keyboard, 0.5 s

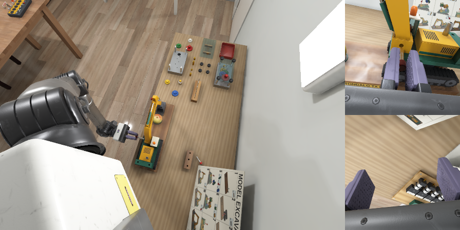R 30 727 -314, -1 100 -2, 50 -1 -86, 94. L -206 831 197, 97 0 -24, -24 0 -97, 12. Base. Head 61 69. Camera 937, 0 93 36, 100 0 0

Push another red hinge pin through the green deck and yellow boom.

L> d8 f1 s2 x6
